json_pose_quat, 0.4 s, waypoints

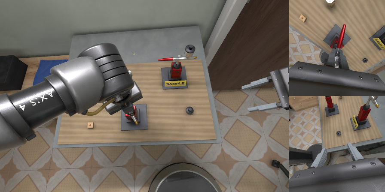R 499 -194 194, 10 66 -74, 99 -14 0, 66. L 552 210 173, 0 1 -100, 34 -94 -1, 11. Camera 386 139 683, 36 1 -93, -17 -98 -8
{"right": {"position": [0.499, -0.194, 0.194], "rotation": [0.235, -0.705, -0.611, -0.272], "gripper": 0.066}, "left": {"position": [0.552, 0.210, 0.173], "rotation": [0.003, -0.985, -0.173, 0.001], "gripper": 0.011}}

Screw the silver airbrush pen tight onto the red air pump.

{"left": {"position": [0.551, 0.210, 0.173], "rotation": [0.001, -0.964, 0.267, 0.003], "gripper": 0.000}}
